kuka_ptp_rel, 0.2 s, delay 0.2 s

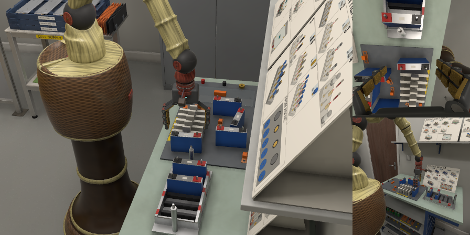R joints 31 20 37 92 -1 31 -123, 496 -281 143, 0 -1 -100, -100 -4 0, 132. Torso joints 407. Base. Camera 707 -1544 1136, -16 79 -59, 99 16 -4

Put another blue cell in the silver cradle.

PTP_REL {A1 -0.14, A2 0.54, A3 0.29, A4 -0.15, A5 -0.02, A6 -0.67, A7 0.15}
